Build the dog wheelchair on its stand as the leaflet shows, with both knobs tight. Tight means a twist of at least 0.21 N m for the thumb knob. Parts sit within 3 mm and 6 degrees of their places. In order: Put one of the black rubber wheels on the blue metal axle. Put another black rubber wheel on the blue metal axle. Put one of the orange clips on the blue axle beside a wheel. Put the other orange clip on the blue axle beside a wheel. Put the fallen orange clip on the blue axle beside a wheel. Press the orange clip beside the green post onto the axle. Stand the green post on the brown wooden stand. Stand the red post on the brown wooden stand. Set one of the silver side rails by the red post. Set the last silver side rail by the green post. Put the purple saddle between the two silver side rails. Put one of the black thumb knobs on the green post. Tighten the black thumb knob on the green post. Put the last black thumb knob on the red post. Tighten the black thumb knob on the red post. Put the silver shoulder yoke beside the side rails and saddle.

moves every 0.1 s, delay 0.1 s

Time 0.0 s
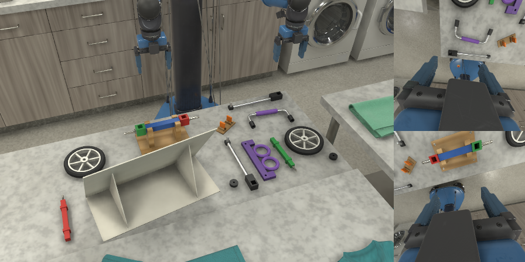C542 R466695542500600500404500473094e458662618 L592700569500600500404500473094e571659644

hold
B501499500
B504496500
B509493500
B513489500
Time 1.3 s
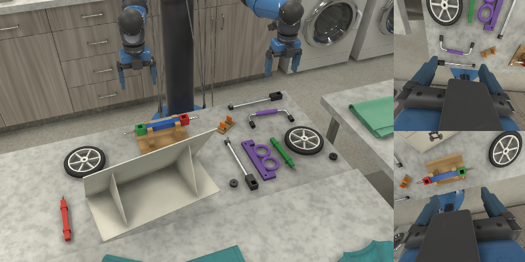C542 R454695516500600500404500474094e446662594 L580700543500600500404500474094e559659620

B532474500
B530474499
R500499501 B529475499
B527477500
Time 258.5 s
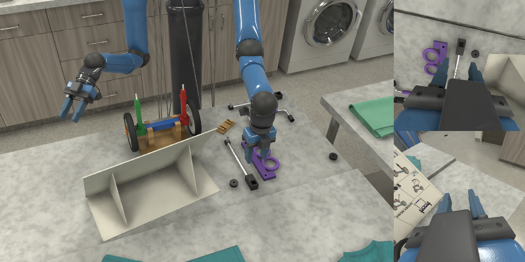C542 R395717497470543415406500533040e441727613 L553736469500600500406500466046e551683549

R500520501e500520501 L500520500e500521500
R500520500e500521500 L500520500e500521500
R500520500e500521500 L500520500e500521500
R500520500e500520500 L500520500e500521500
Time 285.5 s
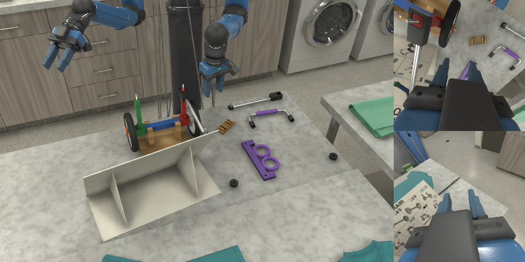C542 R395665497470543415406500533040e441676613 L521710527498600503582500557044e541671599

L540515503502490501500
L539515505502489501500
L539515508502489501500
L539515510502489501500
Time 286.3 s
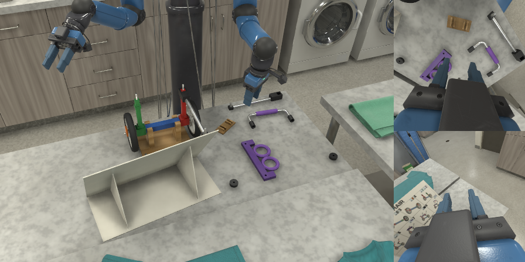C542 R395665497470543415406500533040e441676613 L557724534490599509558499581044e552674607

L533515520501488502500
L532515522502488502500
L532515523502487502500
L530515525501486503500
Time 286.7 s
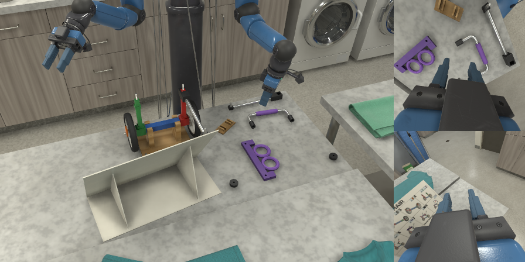C542 R395665497470543415406500533040e441676613 L572731543484598509542499591044e554675612

L528515528501486503500
L526516530501486502500
L524517533501486503500
L521516534500486503500
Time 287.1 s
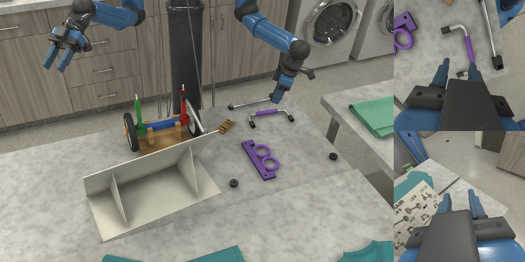C542 R395665497470543415406500533040e441676613 L584738556477597506521499598044e555676619

L519515535500485503500
L516515536501484503500
L514516536500484503500
L510517536500484503500
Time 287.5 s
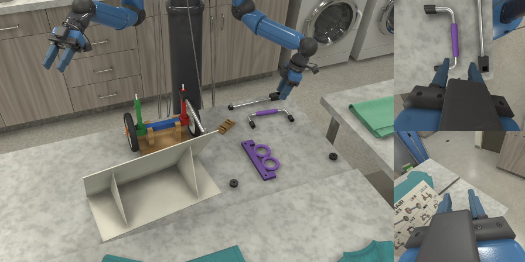C542 R395665497470543415406500533040e441676613 L592745571471596499497500600044e552676625

L507516535500484503500
L503515532500486503500
L501513527499488502500
L498511521500491502500
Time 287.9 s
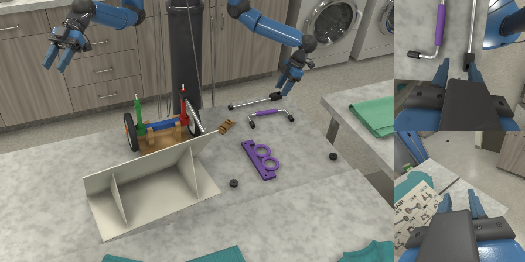C542 R395665497470543415406500533040e441676613 L595752586467594491474500597044e547676628

L498509515500495501500
L498507509500498500500
L497504504
hold
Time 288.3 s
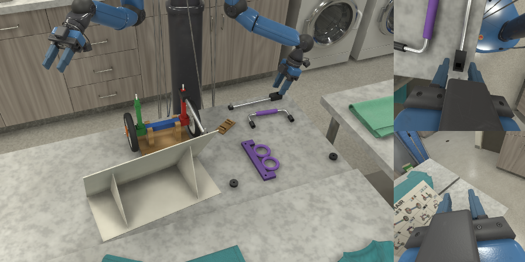C542 R395665497470543415406500533040e441676613 L594756592466593488467500594044e544676629

hold
hold
L499501500
L498503500500500500503
L497507499
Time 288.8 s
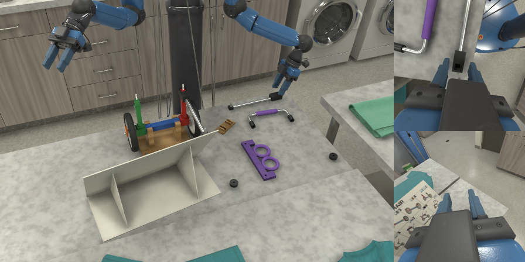C542 R395665497470543415406500533040e441676613 L593756592466593488467500594044e544676630

L497509499500500500496
L497510498
L496511498500500500491
L496511498
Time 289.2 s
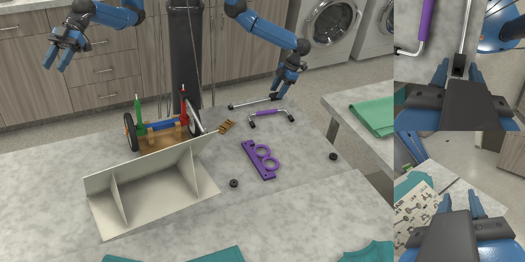C542 R395665497470543415406500533040e441676613 L592761591466593488467500594040e544676629

L497509498
L498506499
L498504500
hold
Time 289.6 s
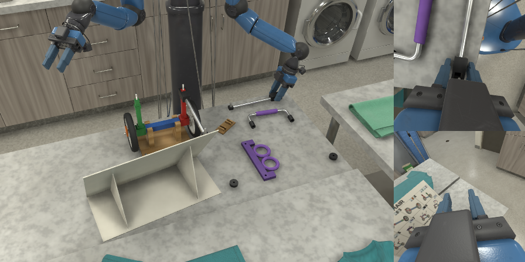C542 R395665497470543415406500533040e441676613 L591764591466593488467500594038e545676629

hold
hold
L500500500500500500476
hold
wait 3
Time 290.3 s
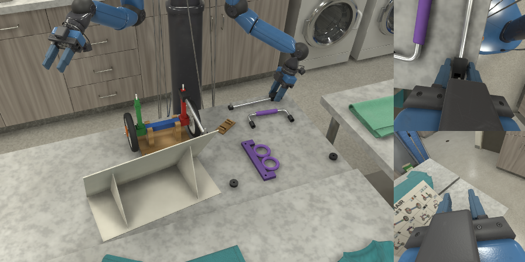C542 R395665497470543415406500533040e441676613 L590765591466593488467500594037e545676629

hold
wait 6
L500498500
L501495500
L502491500
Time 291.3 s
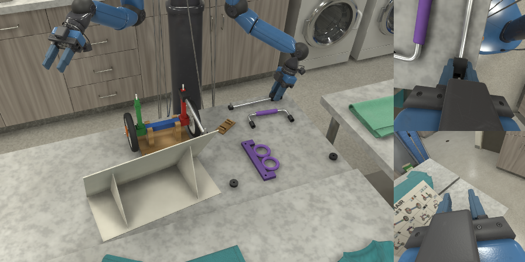C542 R395665497470543415406500533040e441676613 L590764591466593488467500594027e545676629

L502488499
L502486498500499500500
L503483496501498500500
L504482493501496500500
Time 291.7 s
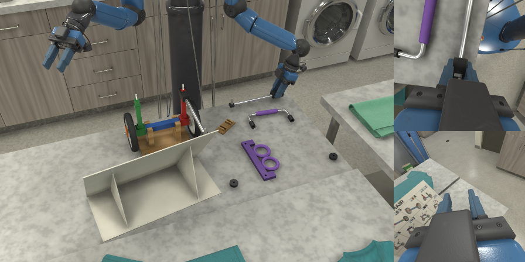C542 R395665497470543415406500533040e441676613 L591760590467594488466500594027e544676630

L504483491502494499500
L504483488503490498500
L504483485503487497500
L504482484503486496500
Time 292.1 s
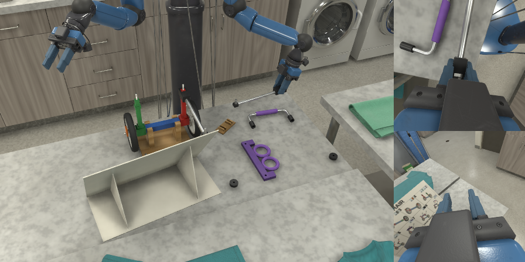C542 R395665497470543415406500533040e441676613 L593752586470595488457498590027e543676631

L505482483504485496500
L504483482503484497500
L503483482502484497500
L501484481501484497500
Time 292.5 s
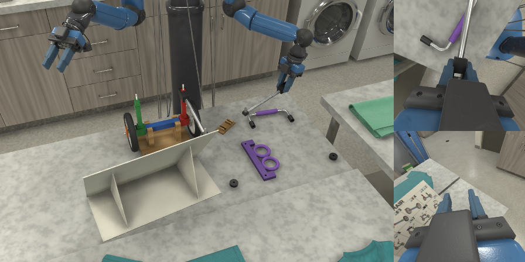C542 R395665497470543415406500533040e441676613 L595744578479597488437496577027e543676632

L500485480501483497500
L500484481500483498500
L500483481499484498500
L498484480498484498500
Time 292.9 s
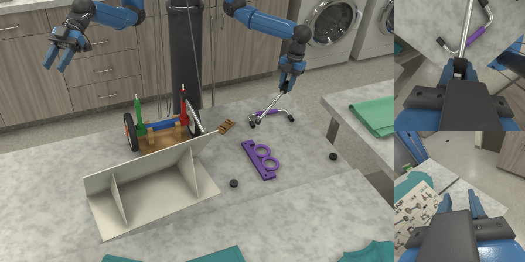C542 R395665497470543415406500533040e441676613 L595737570487598485419498559027e544676632

L496485479498483499500
L496485480497483499500
L496486481497484499500
L494487481496484500500
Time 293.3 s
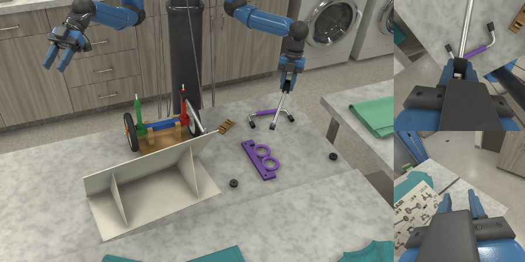C542 R395665497470543415406500533040e441676613 L594730561495598480407502536027e545676633

L492487481496484501500
L490488482495484501500
L490487482494484501500
L488487483495485502500
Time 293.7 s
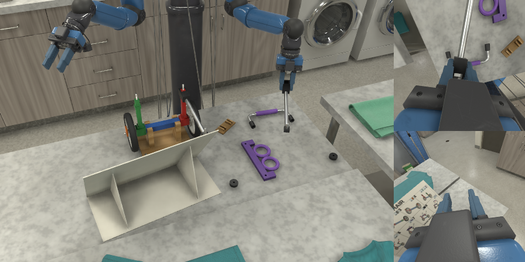C542 R395665497470543415406500533040e441676613 L591725552500596473401503511027e545676633

L486487483495486502500
L481487484495487502500
L475486487496489502500
L469485490497493501500
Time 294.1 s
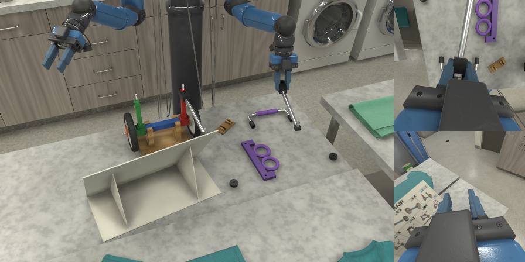C542 R395665497470543415406500533040e441676613 L584719545505594467401501488027e546676635

L467485493499496500500
L478491496500498501500
hold
hold
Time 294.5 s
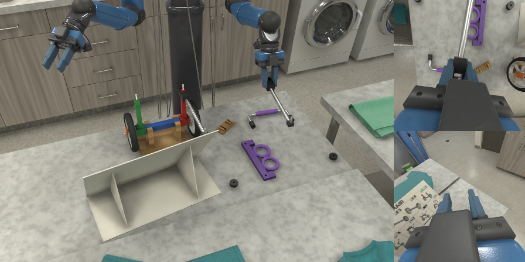C542 R395665497470543415406500533040e441676613 L572713541507594465402500480027e547676637

L501500500499500500500
hold
hold
L482493498500499500500
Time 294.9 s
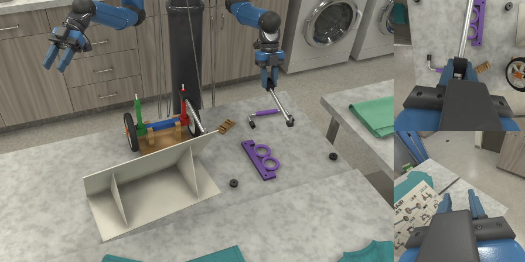C542 R395665497470543415406500533040e441676613 L572714541506593465402499480027e547676637

L465487495500497500500
L459486494500497500500
L459486493500498500500
L460486493500497500500
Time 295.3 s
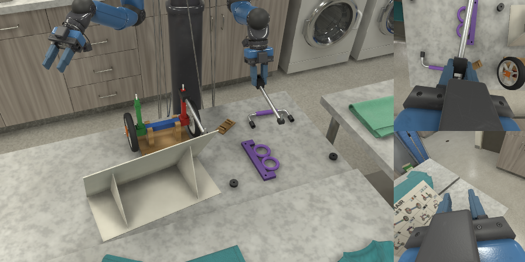C542 R395665497470543415406500533040e441676613 L560709539508593465403500477027e549676637

L461486492500497501500
L461487493500498501500
L460486493500497500500
L459485493500497500500
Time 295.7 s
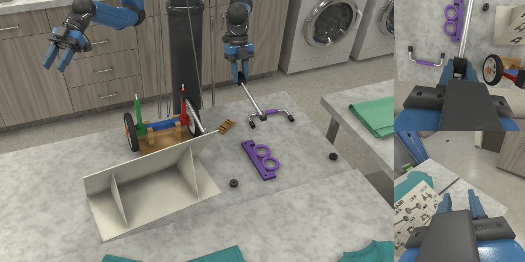C542 R395665497470543415406500533040e441676613 L542703536510593466404500473027e550676630

L458485493500498501500
L458486492500498501500
L458488490500498500500
L457491489
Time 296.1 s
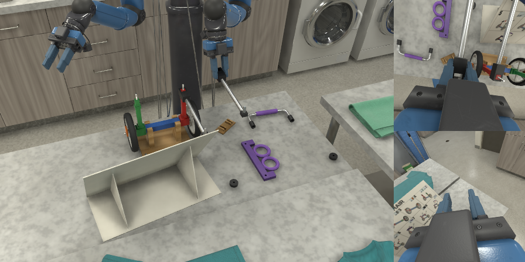C542 R395665497470543415406500533040e441676613 L523697533511593466405500468027e546676619

L457494488500499501500
L458497487
L459499486
L458500487
